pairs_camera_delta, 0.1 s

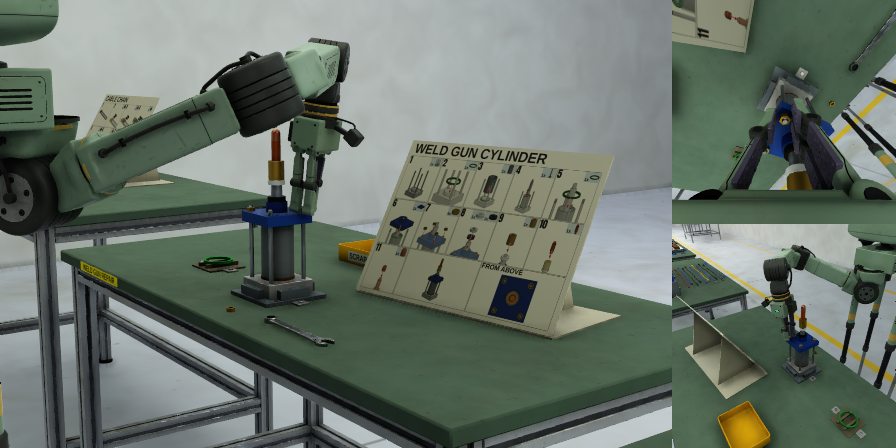R -50 -38 1664, -14 97 19, -46 11 -88, 19. Base. Camera 408, 0 -99 -17

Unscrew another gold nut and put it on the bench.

position x=+0 y=+0 z=-1 rotation rx=-1.6 ry=+12.2 rz=+2.3 grip=-9 | base forward=+0 left=+0 turn_left=+0.0
